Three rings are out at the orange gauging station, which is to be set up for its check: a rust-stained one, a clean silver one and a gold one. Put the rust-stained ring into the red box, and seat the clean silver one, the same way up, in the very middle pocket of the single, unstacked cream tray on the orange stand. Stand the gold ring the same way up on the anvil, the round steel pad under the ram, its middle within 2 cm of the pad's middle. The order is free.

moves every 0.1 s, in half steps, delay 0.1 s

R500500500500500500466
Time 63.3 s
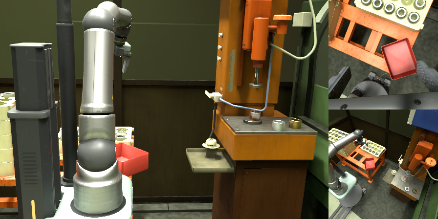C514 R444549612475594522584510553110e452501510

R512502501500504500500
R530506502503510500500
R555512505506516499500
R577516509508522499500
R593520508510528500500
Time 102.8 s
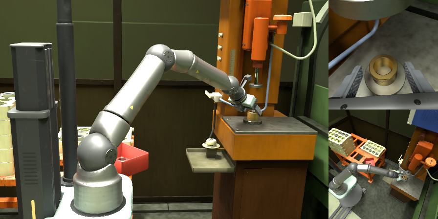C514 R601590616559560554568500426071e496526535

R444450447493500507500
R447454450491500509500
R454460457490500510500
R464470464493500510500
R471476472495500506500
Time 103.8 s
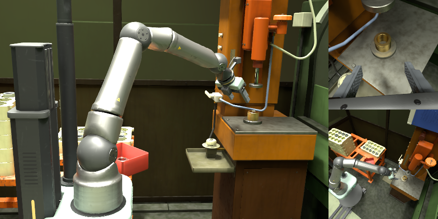C514 R583574599553570548568499427071e477510524

hold
hold
hold
hold
hold
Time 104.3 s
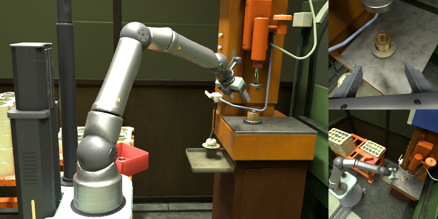C514 R583574599553570548568499427071e477510524

hold
hold
hold
hold
hold
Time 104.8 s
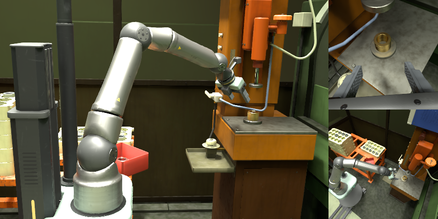C514 R583574599553570548568499427071e477510524

done
